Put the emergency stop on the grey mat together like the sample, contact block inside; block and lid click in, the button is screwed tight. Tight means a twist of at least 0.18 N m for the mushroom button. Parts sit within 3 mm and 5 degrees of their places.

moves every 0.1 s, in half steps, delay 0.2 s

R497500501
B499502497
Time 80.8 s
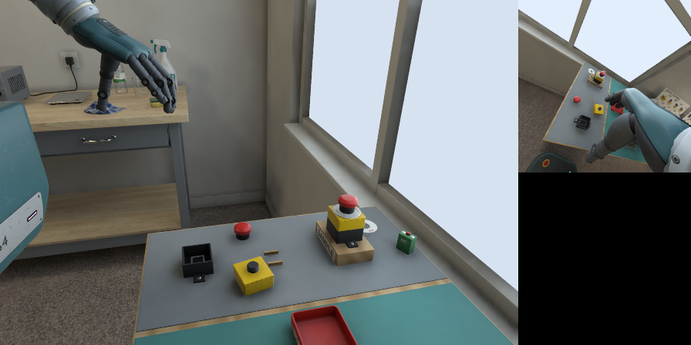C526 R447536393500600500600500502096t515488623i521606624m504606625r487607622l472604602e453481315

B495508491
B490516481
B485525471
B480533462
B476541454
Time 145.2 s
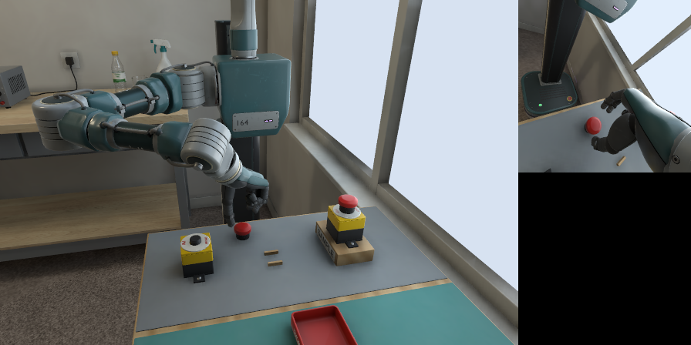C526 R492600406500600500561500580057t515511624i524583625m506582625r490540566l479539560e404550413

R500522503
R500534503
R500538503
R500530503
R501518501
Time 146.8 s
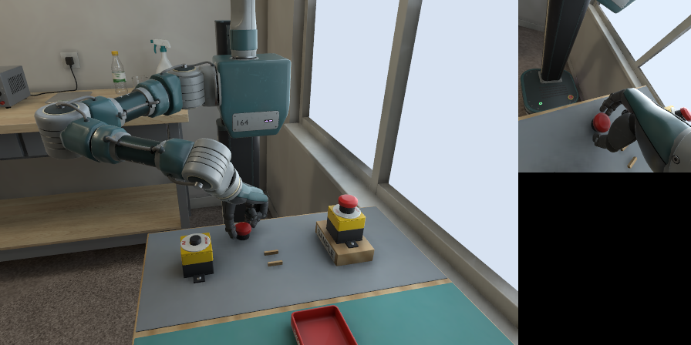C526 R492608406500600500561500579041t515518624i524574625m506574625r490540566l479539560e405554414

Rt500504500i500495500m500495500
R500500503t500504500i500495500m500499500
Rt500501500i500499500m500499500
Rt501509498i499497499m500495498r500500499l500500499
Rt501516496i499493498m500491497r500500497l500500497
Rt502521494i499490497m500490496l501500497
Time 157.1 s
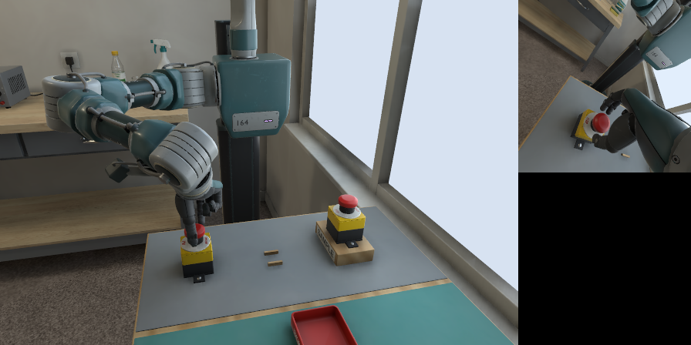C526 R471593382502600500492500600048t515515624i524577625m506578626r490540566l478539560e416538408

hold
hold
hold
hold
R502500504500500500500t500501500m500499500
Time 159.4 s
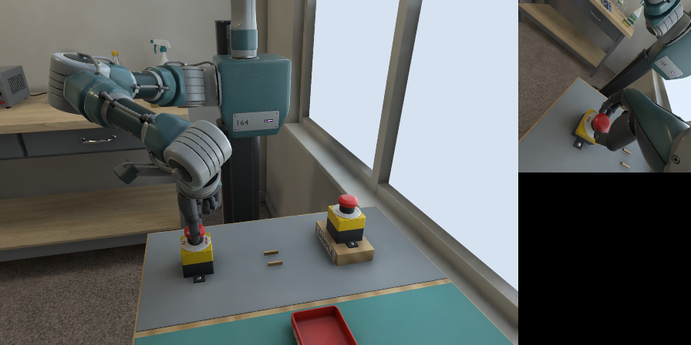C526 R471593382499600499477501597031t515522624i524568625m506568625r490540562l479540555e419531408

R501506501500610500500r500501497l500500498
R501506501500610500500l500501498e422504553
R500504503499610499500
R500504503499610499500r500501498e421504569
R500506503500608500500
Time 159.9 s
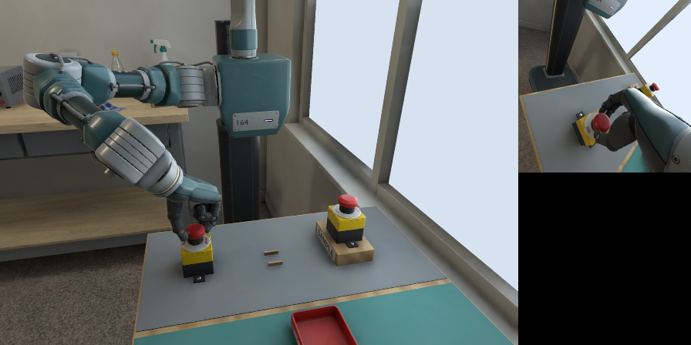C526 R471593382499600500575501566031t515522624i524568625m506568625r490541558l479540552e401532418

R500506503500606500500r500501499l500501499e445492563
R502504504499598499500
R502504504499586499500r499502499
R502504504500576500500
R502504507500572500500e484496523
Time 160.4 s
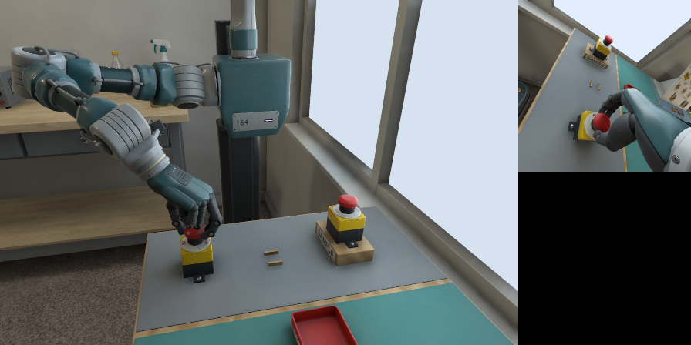C526 R471593382499600500598501480031t515522624i524568625m506568625r490542556l478542551e386530433

R502504507500572500500e488514513
R502504507500574500500e493526502
R502504507501578501500e499532489
R502504507500584503500e511532473
R500504506500590503500
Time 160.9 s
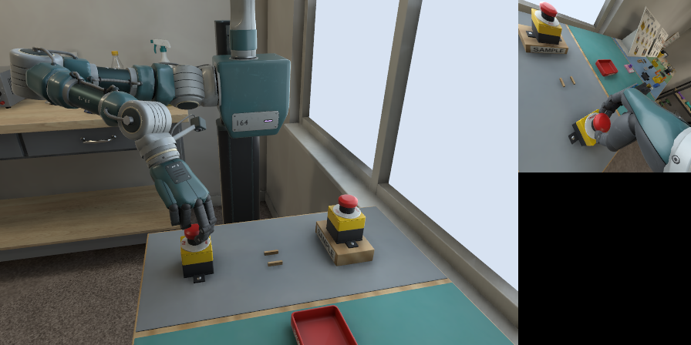C526 R471593381500600500565500424031t514522624i524568625m506568625r489543556l478542551e382531438

R500504506501598501500
R500504506501606501500
R502504507500610503500
R502504507502610504500e594472426
R500504506502610504500
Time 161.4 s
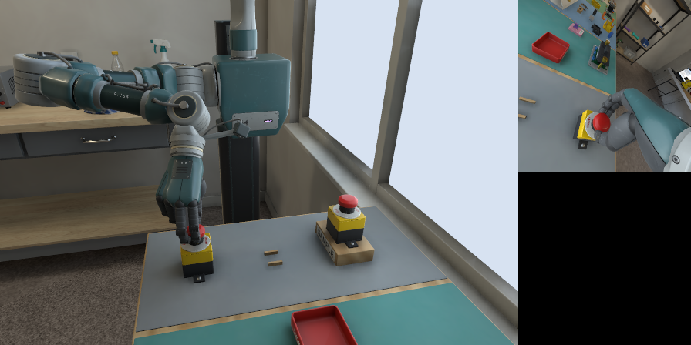C526 R471593381501600500484500401031t514523624i524568625m506568625r489543556l478542551e391532426

R500504506500610503500e594474448
R500504506500610503500e589458462
R500504506501600501500e581452476
R502502504501562501500
R502502504501524501500
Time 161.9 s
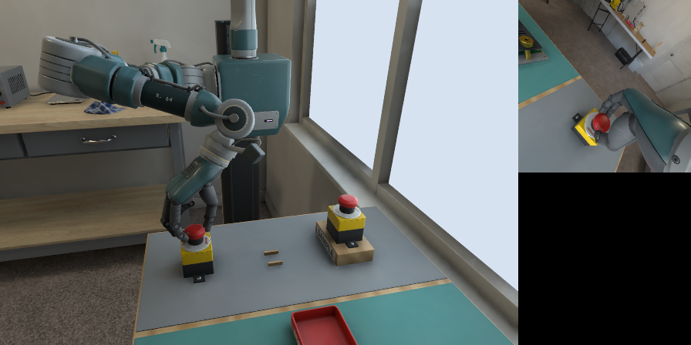C526 R471593382501600499409500458031t515522624i524568625m506568625r489543556l478542551e415524412

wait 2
Rt501513498i499494499m500492498
R502502504500498500500t500504500i500498500m500497500
Rt500499500i500501500m500501500
R502502504500490500500t500499500i500501500m500501500
R502502504501456501500t500498500i500502500m500502500
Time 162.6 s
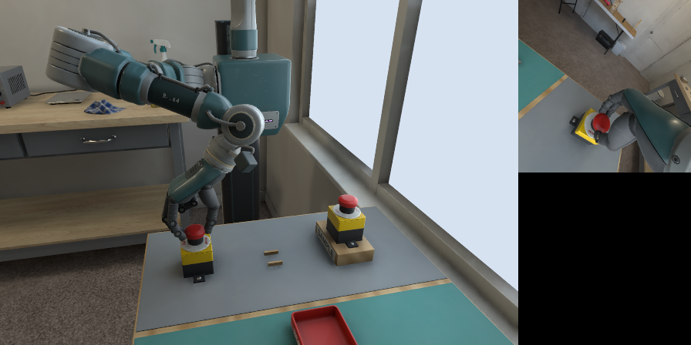C526 R471593382500600499403500475032t515522624i524569625m506568625r489543556l478542551e420520410

R502502504503416500500t500498500i500502500m500502500e453492525
R502500504501396499500t500494500i500507500m500508500r500499502l500499501
R503498506499392499500t500495500i500507500m500508500r500498504l500499504
R503498506499392499500t500497500m500506500r501496505l501498506e409518555
R504498504499390499500r500498506l500499504
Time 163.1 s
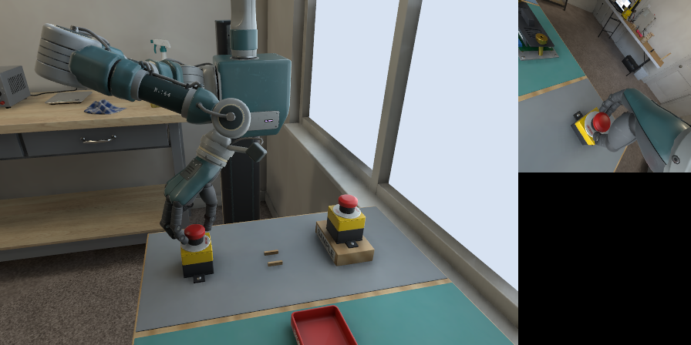C526 R471593382500600501427501432039t515518624i524573625m506572625r490543556l478542551e412520415

R504498504500390497500r500500504l500500502
R502498504500392497500r500501503l500500502e413542575
R500498503499400499500r500500502
R501496501497410497500r500500502
R503498500500416497500r500500502l501500502
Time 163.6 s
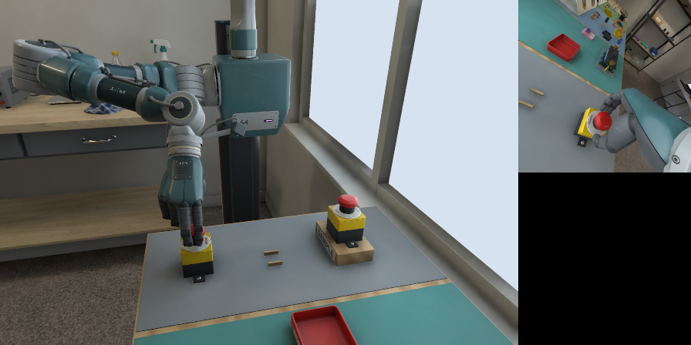C526 R471593382499600501516501401048t515515624i524578625m506578626r490541563l478540556e389527431

R501498499500420497500
R501498499500422497500e490526508
R500498500499422499500l500499501e496540496
R500498500500420500500e505544483
R499500501500416500500
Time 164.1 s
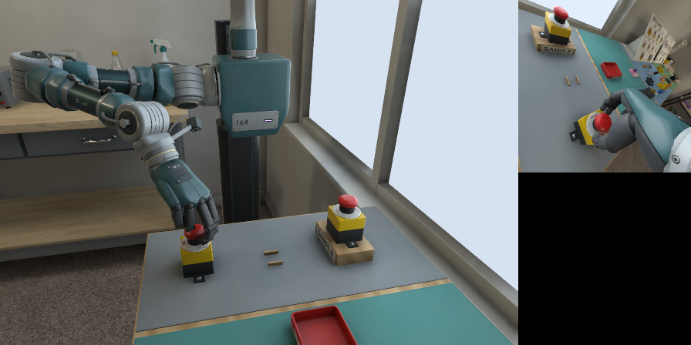C526 R471593382499600500580501440048t515515624i524578625m506578626r490541566l479540559e381533438

R501500501500404500500
R501498501500396500500
R501500501501392499500
R501500501501390499500
R503500503500390500500e575498433
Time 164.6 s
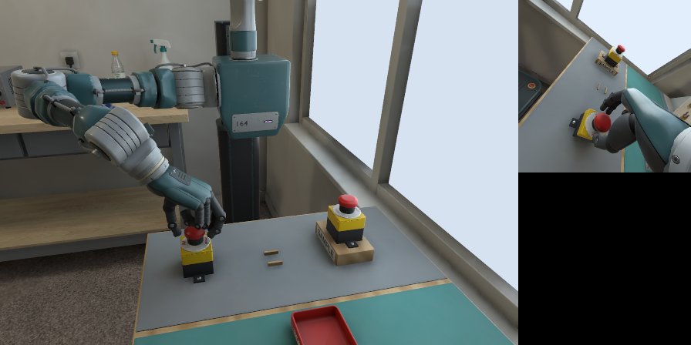C526 R471593382499600500598501517048t515515624i524578625m506578626r490541566l478539560e387540429

R503498503500390503500
R500498503500392503500e582490442
R500500503500392503500
R499498501499390501500e575486460
R500500503499390501500e571460470
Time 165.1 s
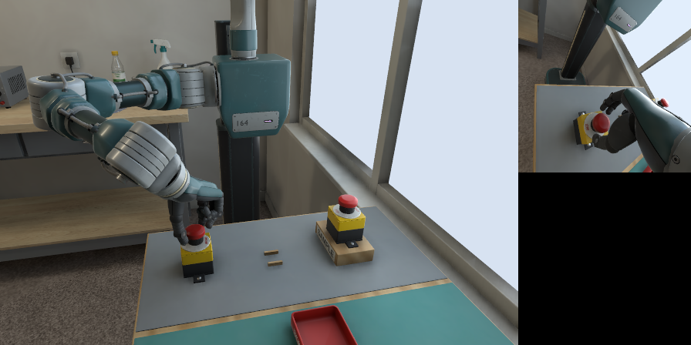C526 R471593382501600500540500592048t515515624i524578625m506578626r490541566l478539560e406540413

R500498500497392503500e567438480
R500498500499402504500e553444489
R499498501500438503500
hold
R499500501499496501500
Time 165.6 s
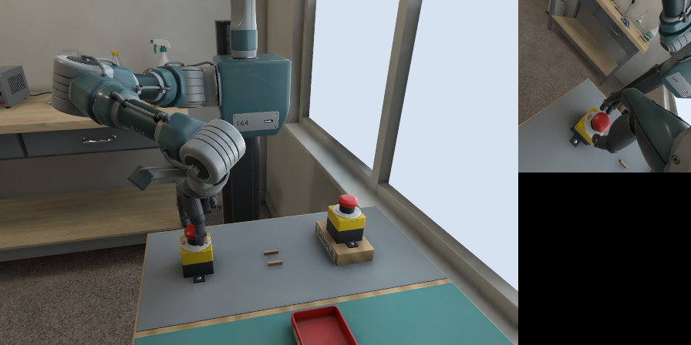C526 R471593382501600500449500586048t515515624i524578625m506578626r490541566l478539560e422530407

hold
hold
Rt500504500i500497500m500496500
Rt500505500i500495500m500495500
Rt500505500m500495500
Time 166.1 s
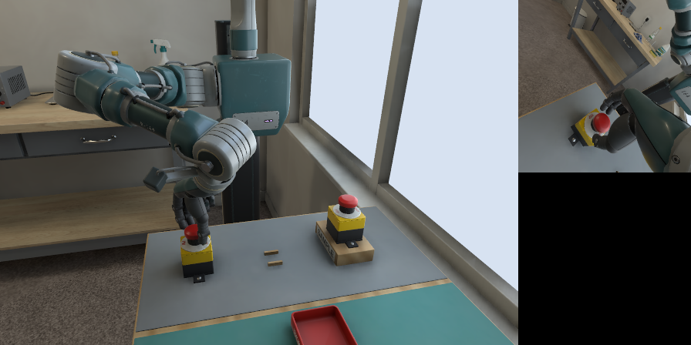C526 R471593382500600500440500580048t515515624i524578625m506578626r490541566l478539560e423529406

Rt500504500i500495500m500495500
Rt500504500i500495500m500495500
Ri500495500m500495500
Rt500499500i500495500m500494500
Rt500504499i499498499m500498499
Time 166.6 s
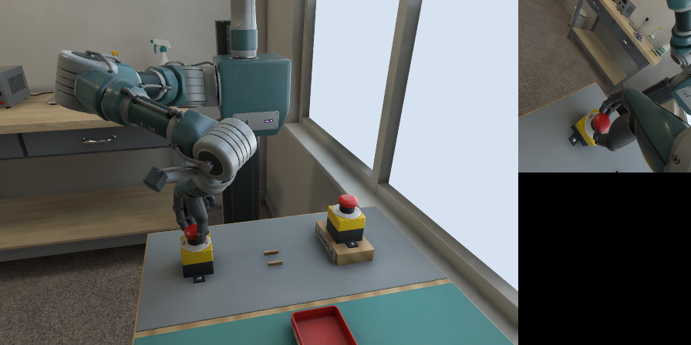C526 R471593382500600500440500580035t515520624i524571625m506571626r490541566l478539560e423529406

Rt501512498i499495499m500495498r500500498l501501498
Rt501521495i499493498m500492496r500500497
R501498501500510500500t502521495i499491498m500491497l501501497
R500500503500548500500t501521495i499490498m499490497r500500497
R502502504500586500500t502520495m499489496r500500497l500500498e471512508
R502502504500606500500l500500498
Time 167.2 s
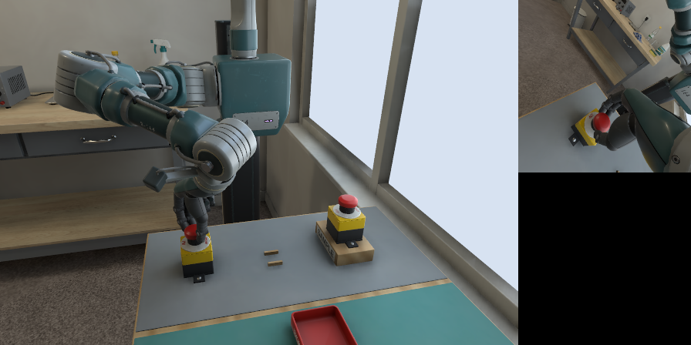C526 R471593382500600500442500581031t515523624i524569625m507569625r490541563l479540558e423530406

R502502504497610500500r500500497l500500498e443508524
R502502504499610499500
R503502503500608500500m500490497r500501497l500501498e427506542
R501504501500608500500
R501504501500610500500e419504559
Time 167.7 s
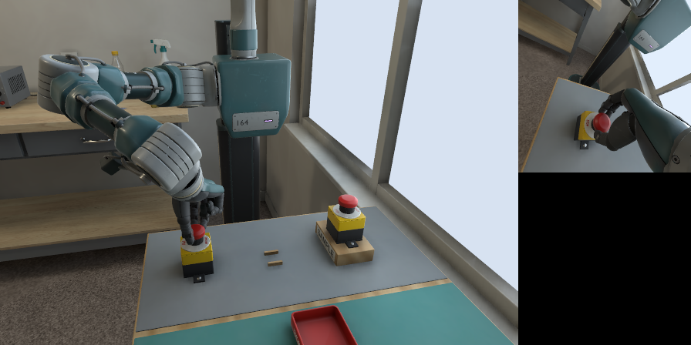C526 R471593382500600499526501597031t515522624i524568625m506568625r490540560l479540554e410532412

R500504503499610499500r500501498l500501498
R502504504499608499500e431496567
R502504504499606499500
R502504504499602499500r499501499
R502502504499590499500e464490548
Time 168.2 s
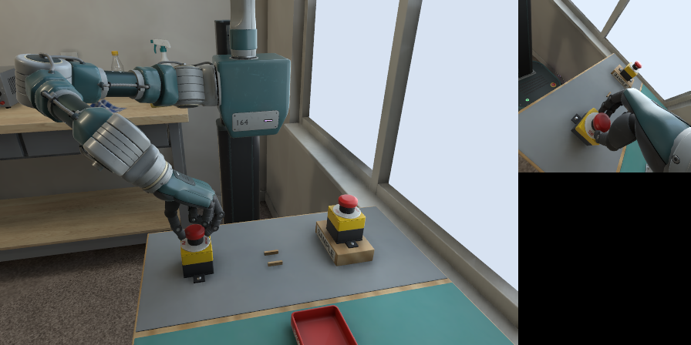C526 R471593382500600500595500532031t514522624i524568625m506569625r490542557l478542552e391532426

R504502504500578500500
R503502506500572500500
R503502506500570500500e487506518
R505504507500568503500e489522506
R503504506500570503500t505521495e497528494
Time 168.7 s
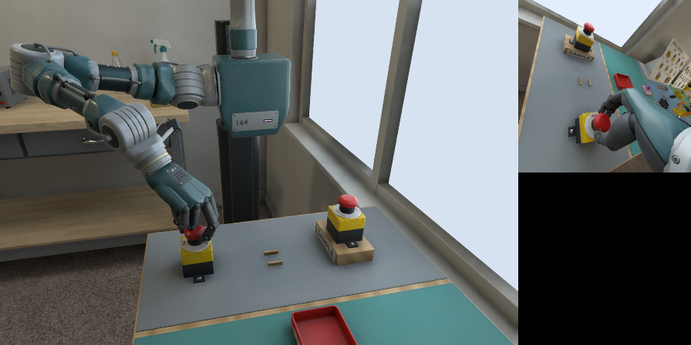C526 R471593382500600500589500455031t514522624i524568625m506569625r490543556l478542551e383528437

R503504506500576503500e505528483
R502504507499584501500e517530469
R502504507500592503500
R503504506500602503500
R503504506500608503500t505519495i498489497
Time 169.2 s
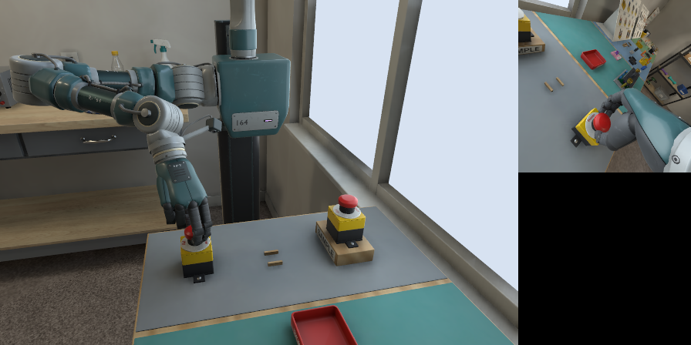C526 R471593381500600500542500409031t514523624i524568625m506569625r490543556l478542551e383535435

R502504504500608503500e587474425
R502504504500608503500e596472431
R502502504502610504500
R502504504502610504500e595466452
R502504504500608503500e592446467
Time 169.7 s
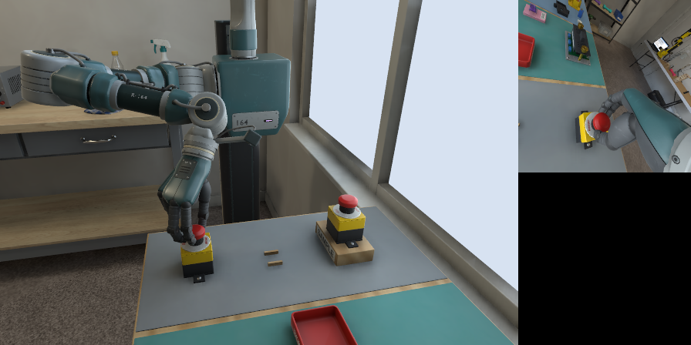C526 R471593381501600499451500413031t516523624i524569625m506569625r490543556l478542551e402529418

R502502504500590503500e574444484
R502502504501550501500
Rt501519495
hold
hold
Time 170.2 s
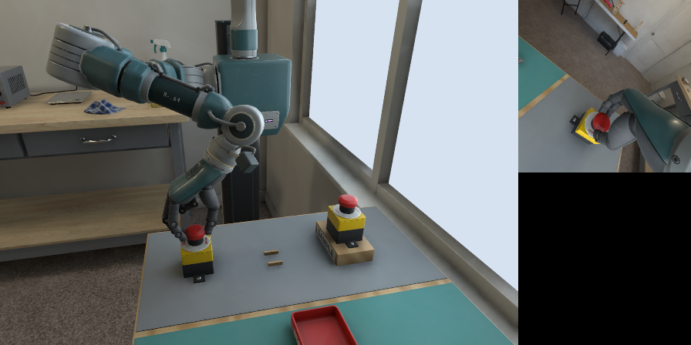C526 R471593382500600500403500475031t517523624i524569625m506569625r490543556l478542551e421519410

Rt500511498i499494499m500495499
R502500504500496500500t500501500i500499500m500499500
Rt500499500i500501500m500501500
R503500503500490500500t500498500i500501500m500501500
R503500503501456501500t500498500i500502500m500502500
R502500504500416500500t500498500i500502500m500503500e453494525
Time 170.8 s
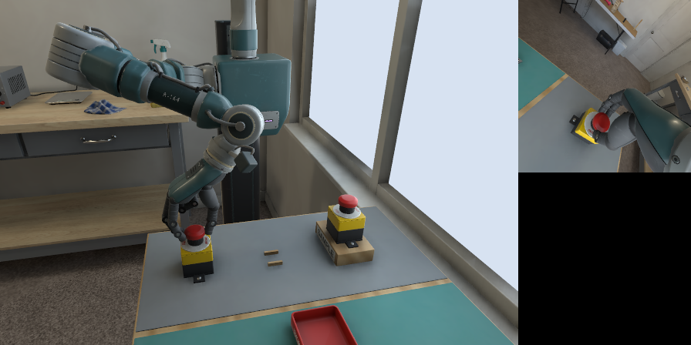C526 R471593382501600500403500475033t517521625i525570626m506570626r490543556l478542551e421519410

R502500504500396500500t499494500i500508500m500508500r500498502l500499501
R502498504500392500500t499496500i499507499m500508499r500498506l501498505e419506545
R503498503499392499500i499505500m500505500r500500505l500499503
R503498503500390497500t499499500i499501500r500500503l501498504e400530565
R502500504500390497500m500499500r500500502l501498503e397554571
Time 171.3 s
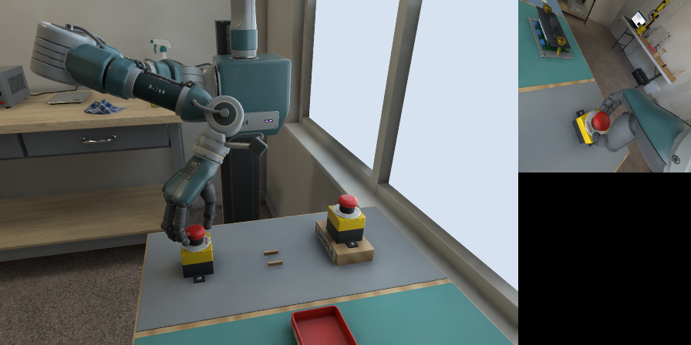C526 R471594382500600500442500419046t516516624i524577626m506577626r490541558l478541553e408519417

R502498504499394499500t499500500i500499500r500500502
R500498503499402499500r500500502l500500502
R503496500500408497500r500500502l500500501
R503498500500414497500r500500502l500500501
R501498499500420497500r500500502l501500501
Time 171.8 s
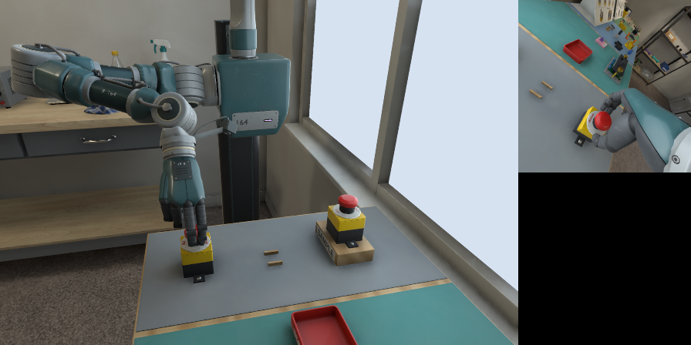C526 R471593382499600500533501406047t515516624i524578626m506578625r490541563l479538558e386529433

R500498500500424497500
R500500500500424497500r500499501e497530497
R500500500499422499500l500501501e502542486
R500500500500418500500e511546473
R500500500500408500500
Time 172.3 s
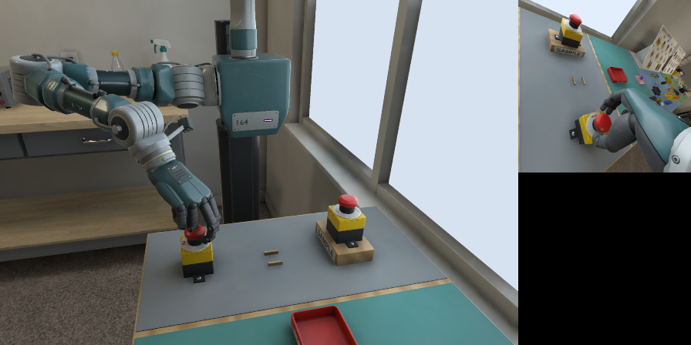C526 R471593382499600500588500452047t515516624i524578626m506578625r490541565l479538559e381535438

R501500501500398500500
R501498501500392500500
R503498503500390500500
R503500503500390500500e576500431
R501500501501390501500
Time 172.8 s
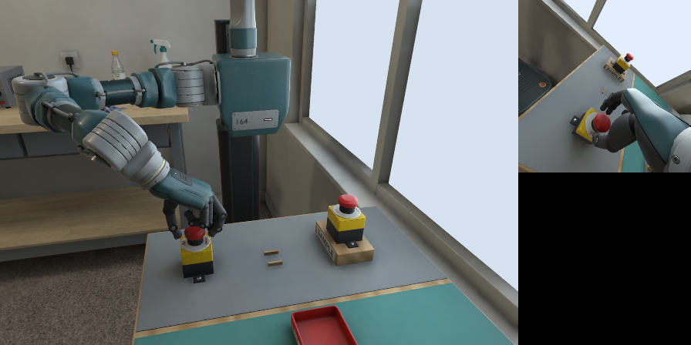C526 R471593382500600500594500534047t515516624i524578626m506578625r490540566l479539560e390543426

R500498503500392503500e582486442
R500498503499392501500
R499498501497392503500e575480460
R500498500499390504500e571458470
R500496500499390504500e567432480
